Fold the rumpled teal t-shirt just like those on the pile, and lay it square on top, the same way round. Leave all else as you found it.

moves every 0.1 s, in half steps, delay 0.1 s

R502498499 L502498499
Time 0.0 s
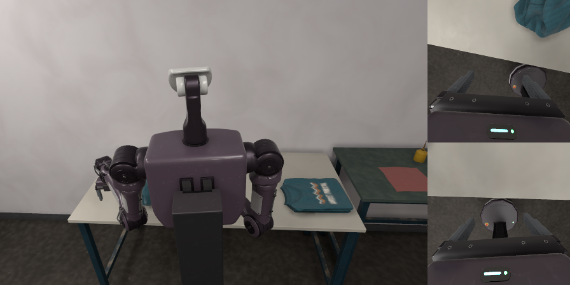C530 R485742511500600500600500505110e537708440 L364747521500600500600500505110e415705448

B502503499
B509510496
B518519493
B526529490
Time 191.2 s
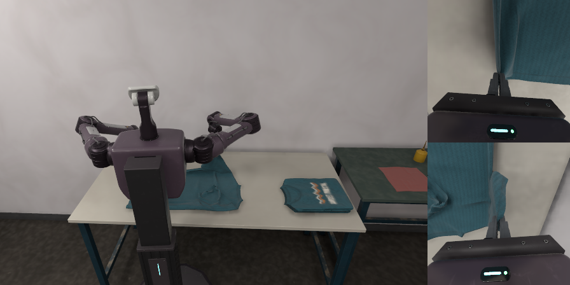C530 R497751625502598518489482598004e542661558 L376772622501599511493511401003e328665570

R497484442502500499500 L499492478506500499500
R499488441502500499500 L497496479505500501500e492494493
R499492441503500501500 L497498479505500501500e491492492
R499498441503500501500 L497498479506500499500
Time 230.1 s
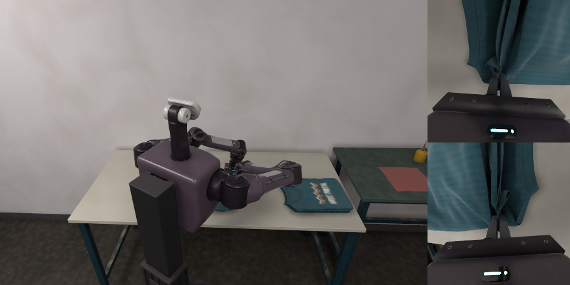C530 R512781544475596516596526493004e574683481 L518781598483597515402483505005e469680558

hold
L496498498
R497498499500500500522 L496498498500500500521
hold
hold
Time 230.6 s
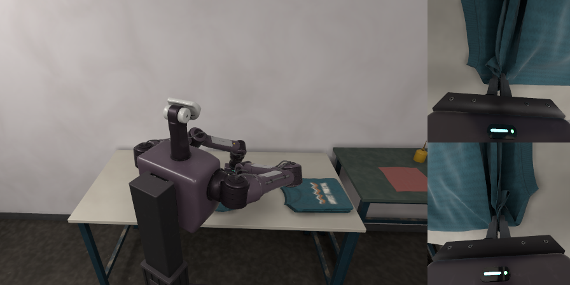C530 R513781544475596516596526493004e574683481 L518781598483598515402483505005e469680558

R499500498
hold
L496498498
hold
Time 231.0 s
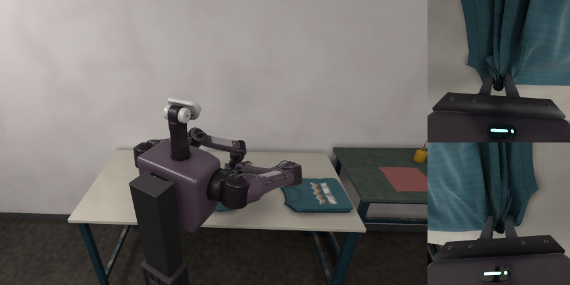C530 R513781544475596516596526493026e574683481 L518781598483598515402483505026e469680558

hold
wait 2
R508498498500500493500 L505498497499500494500
R520498498500500488500 L517500497500500488500
R529500498498498485500 L528500496501500481500
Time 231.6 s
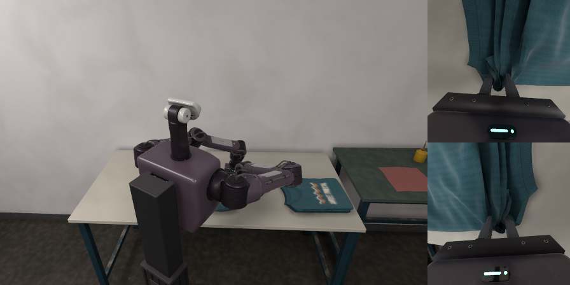C530 R514781543477596516597524493026e574683482 L519781598485598514401484505026e469680558

R539502496497498479500e491482517 L534500492498500476500
R542500497499500478500e491480517 L536496495498500476500
R539496496499500482500 L535492496499500482500
R528486496497500486500 L523482496497500490500
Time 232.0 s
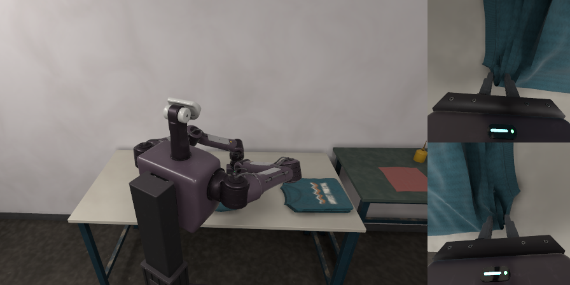C530 R522782543491598514599511493026e573679484 L526782597500599514400500505026e464679562

R514474497495500487500 L509470495495500496500
R501466497495500491500 L498464497496500500500
R493462500495500496500 L491466496496500505500
R492462498496500498500 L488464495
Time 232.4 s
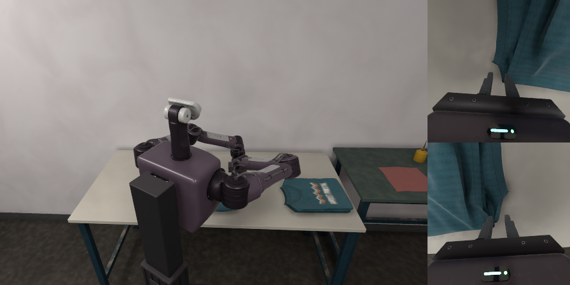C530 R525776543500599511600501493026e571675486 L530776597504599511400503505026e464675563

R492462498496500498500 L488464495498500504500
R492470498 L486470496498500504500
R493478500 L488478495
R495488499 L491488496
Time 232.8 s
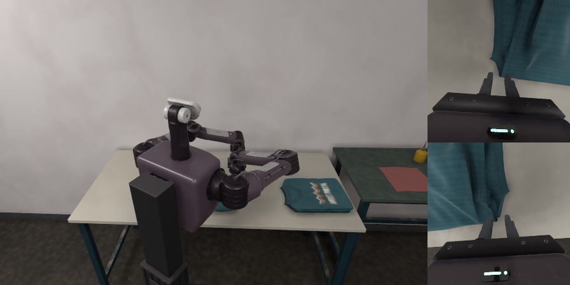C530 R524769542501600509600500493026e571672487 L528769596502600509400501505026e462672564

hold
hold
hold
hold
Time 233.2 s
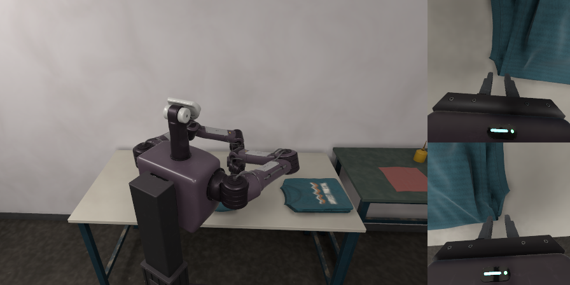C530 R524768543501600509600500493026e571671488 L527768596501600509400501505026e461671565

hold
hold
R499498498 Le507520496
Le505534497
Le503538498
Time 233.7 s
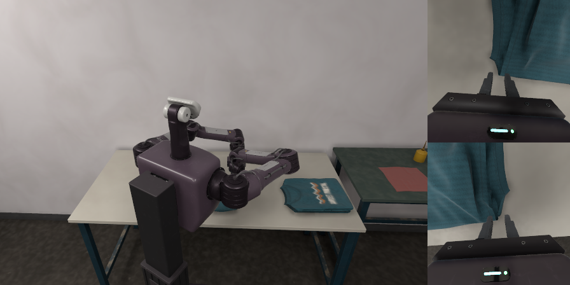C530 R524768543501600509600500493026e571671488 L527768596501600509400501505026e461674565

Le503536498
Le504534495
L497498499500500500500e505530493
Re496496505 Le507528492
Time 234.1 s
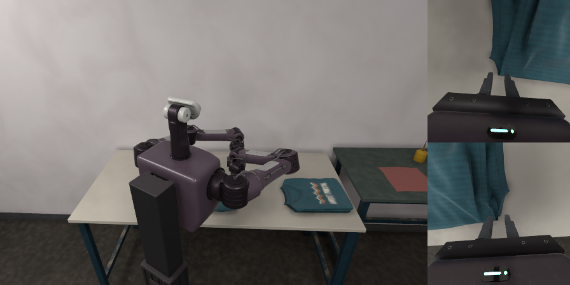C530 R524768543501600509600500493026e571671488 L527768596501600509400501505026e460680565

L498498497e508530491
Le507530489
Le507528489
R499500498500500500532 L496500498500500500529e507524489
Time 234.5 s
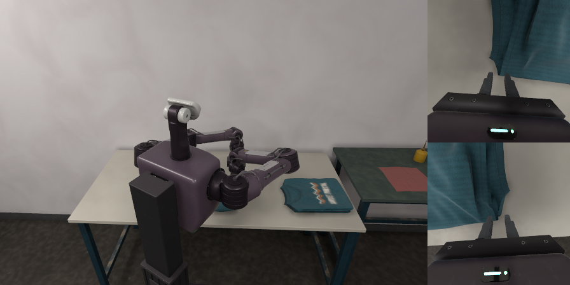C530 R524768543501600509600500493026e571670488 L527768596501600509400501505026e459685564

R496504498498500501500 L496504498499500503500e516516484
R495512499498500504500 L496512500500500504500e529502481
R494522497500500507500 L495522503500500509500e544496468
R493530495500500512500 L494526506500500512500e566490451
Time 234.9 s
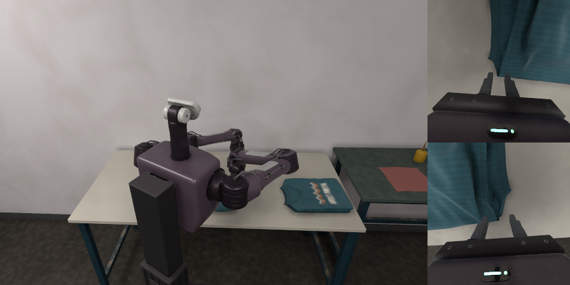C530 R523771543498600508600503493058e571672488 L527771597497600508400497505035e464689560

R493528495499500510500 L500520509502500508500e574484439
R493522495498500508500 L496516505501500506500e561484445
R491518496500500507500 L487522494500502507500e525500472
R492518498500500507500 L482524489499500510500e494518501
